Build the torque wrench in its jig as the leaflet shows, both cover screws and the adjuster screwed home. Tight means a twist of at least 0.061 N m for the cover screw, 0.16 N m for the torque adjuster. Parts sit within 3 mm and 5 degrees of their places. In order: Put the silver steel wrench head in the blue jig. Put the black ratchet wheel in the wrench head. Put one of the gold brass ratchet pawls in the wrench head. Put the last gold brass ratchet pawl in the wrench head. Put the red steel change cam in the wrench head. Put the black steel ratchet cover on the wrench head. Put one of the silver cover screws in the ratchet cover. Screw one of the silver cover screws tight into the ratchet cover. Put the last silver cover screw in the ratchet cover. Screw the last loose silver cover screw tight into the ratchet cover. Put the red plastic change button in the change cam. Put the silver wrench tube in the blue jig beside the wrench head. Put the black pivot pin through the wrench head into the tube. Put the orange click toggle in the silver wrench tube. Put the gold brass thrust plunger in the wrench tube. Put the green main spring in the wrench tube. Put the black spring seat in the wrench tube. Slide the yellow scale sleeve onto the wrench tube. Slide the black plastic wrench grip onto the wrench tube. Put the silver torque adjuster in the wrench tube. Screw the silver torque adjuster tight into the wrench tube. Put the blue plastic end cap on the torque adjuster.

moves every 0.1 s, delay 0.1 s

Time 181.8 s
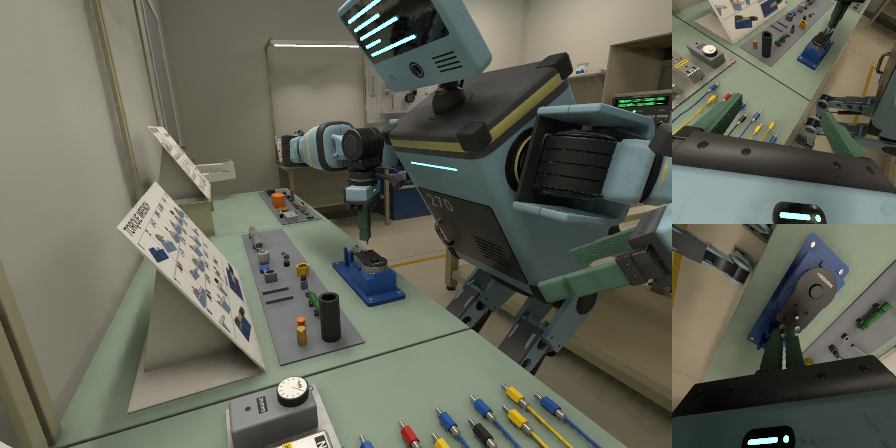C516 R513566443500600501462501407006e469518505 L561544341443558558572500570110e660531340

R500504500
R500503500
R500502500
R500501500
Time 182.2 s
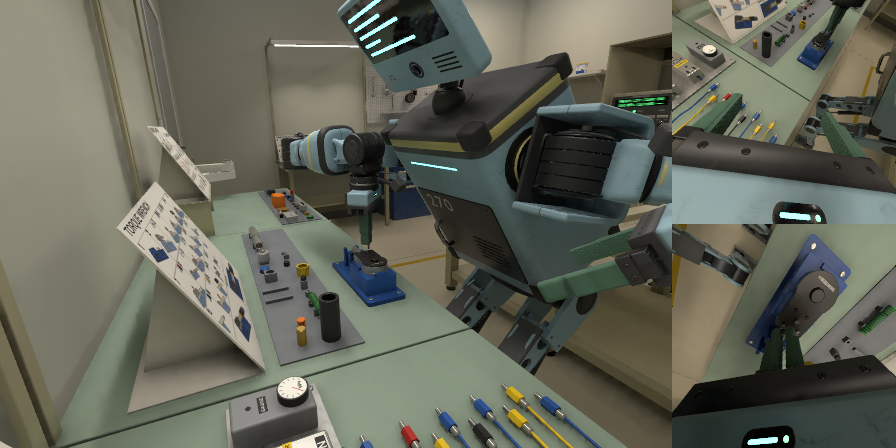C516 R513569442500600501462501407006e469519505 L561544341443558558572500570110e660531340

hold
hold
R501501499
R501501498
R501501498
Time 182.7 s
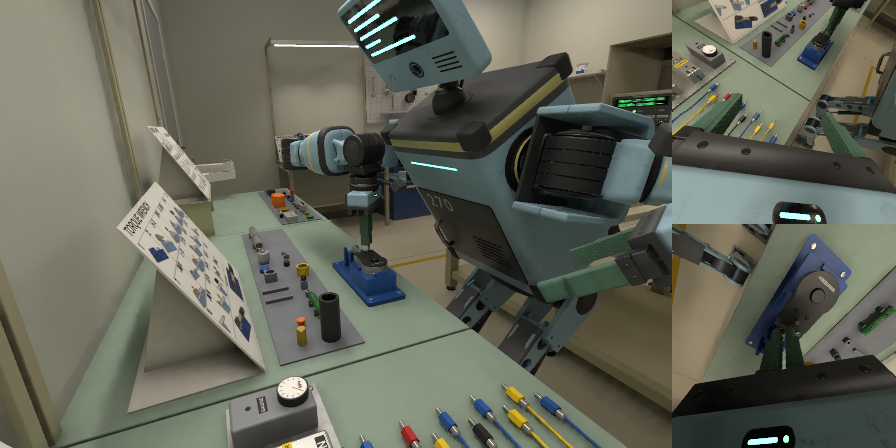C516 R513569442500600501462501407006e469520505 L561544341443558558572500570110e660531340

hold
hold
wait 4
R500501500
R500502500
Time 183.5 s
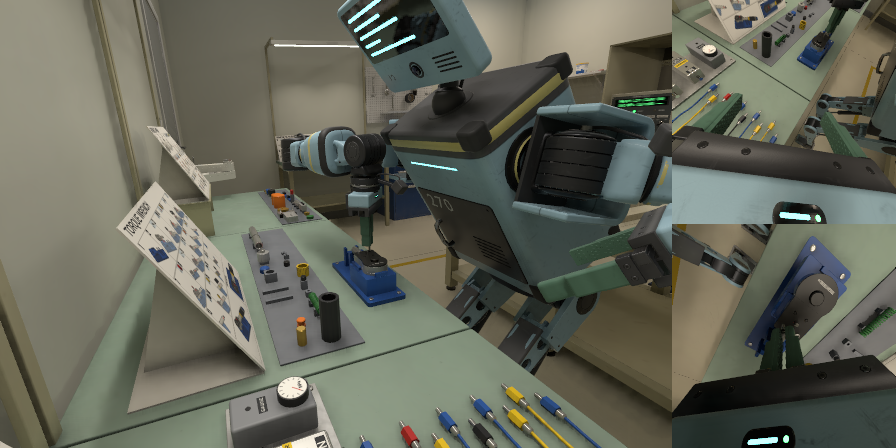C516 R513569442500600501462501407006e469520504 L561544341443558558572500570110e660531340

R500502501
R500502501
R500502500
R500502500
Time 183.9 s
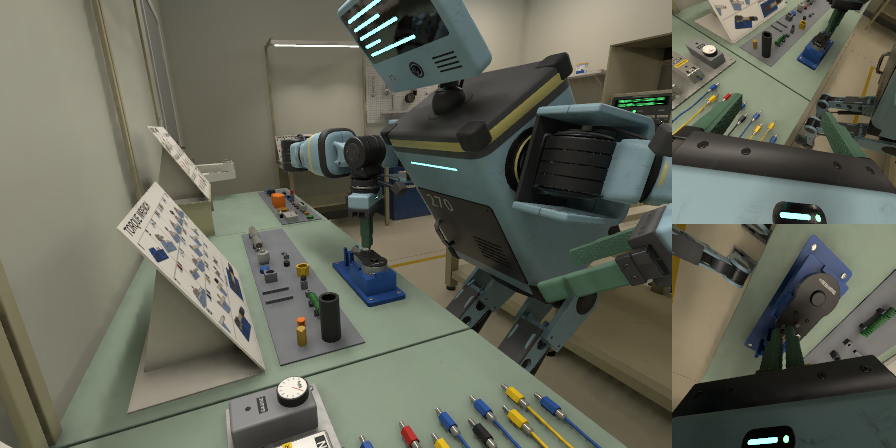C516 R513570442500600501462501407006e469520505 L561544341443558558572500570110e660531340

R500502500
R500502500
R501502500
R501502500
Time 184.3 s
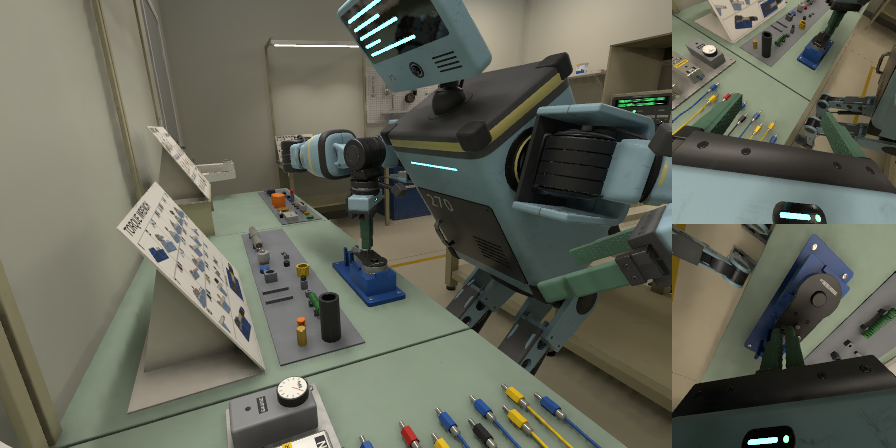C516 R513571442500600501462501407006e469521505 L561544341443558558572500570110e660531340

hold
R501501499
R501501499
hold
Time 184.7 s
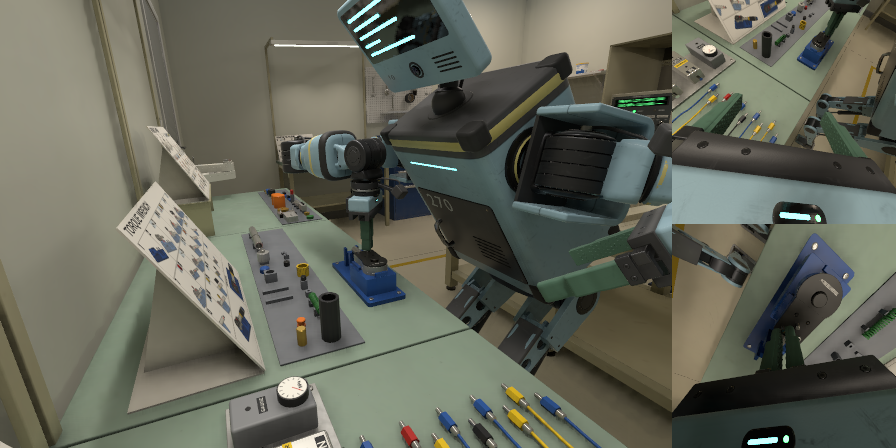C516 R513572442499600501462501408006e469521504 L561544341443558558572500570110e660531340

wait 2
R501501499
hold
R501501499500502500500
R501501499500510500500
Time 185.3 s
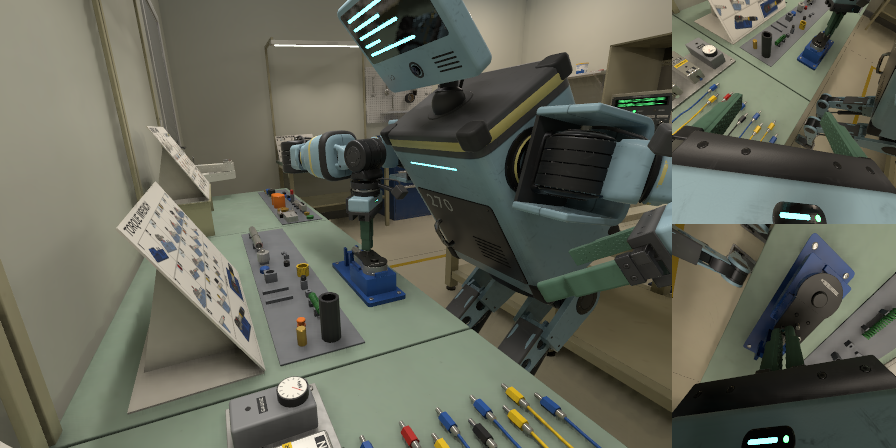C516 R513572442499600501462501408006e469521504 L561544341443558558572500570110e660531340

R502501500500520500500
R502501500499531500500
R502502500499541500500e500498501
R502502500499545500500e500497501
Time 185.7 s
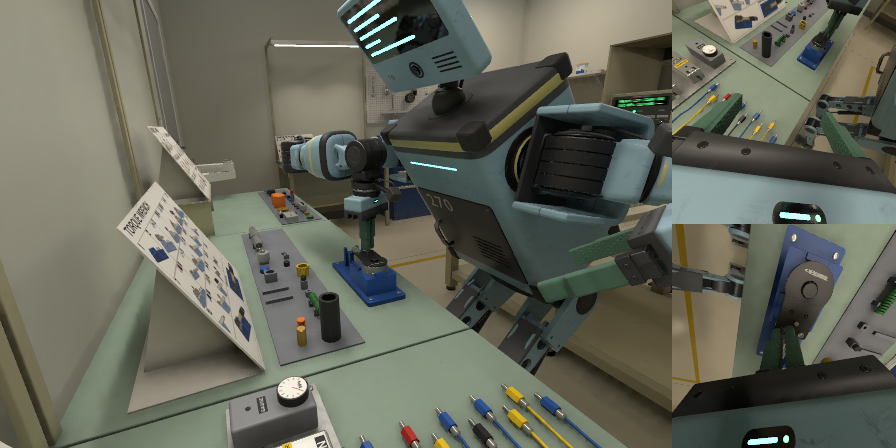C516 R513572442499600501431500428006e469521504 L561544341443558558572500570110e660531340

R502502500500546500500e500499500
R502502500500546500500e500500499
R503501500499546500500e500499500
R503501499499546500500e500499499
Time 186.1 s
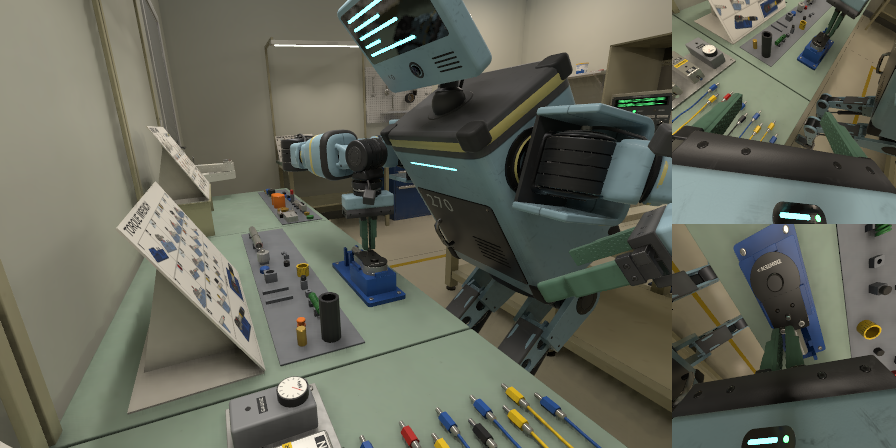C516 R514572442499600501401500489006e469520504 L561544341443558558572500570110e660531340

R502501499500546500500e500498498
R502501499500546500500
R502501499500546500500
R502501498500546501500
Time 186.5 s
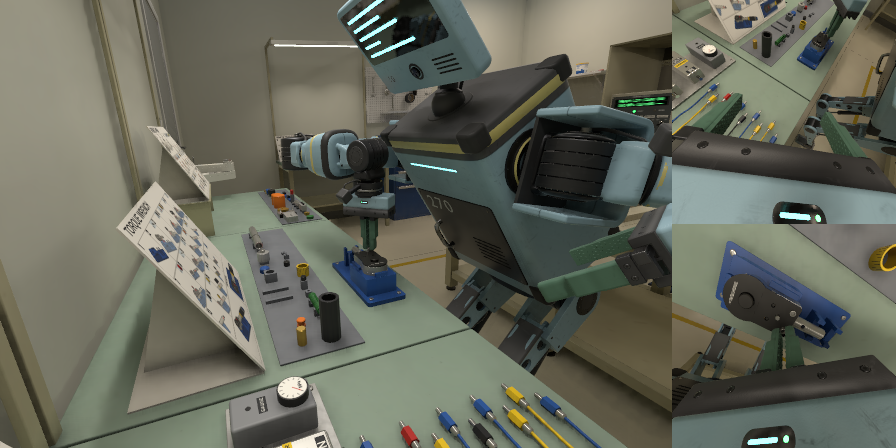C516 R515572442500600501417499556006e469519504 L561544341443558558572500570110e660531340

R502501499500546501500
R501501498499545500500
R501501498500545500500e500497499
R501502498500546500500e501496497
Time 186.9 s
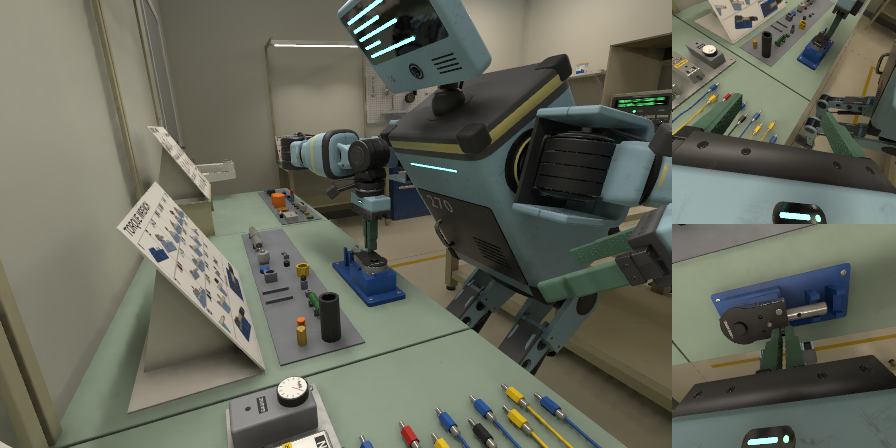C516 R515572442499600501472499596006e469519503 L561544341443558558572500570110e660531340

R501502498500544500500e500497499
R501501499500536500500
R501501499500525500500
R501501500500513500500
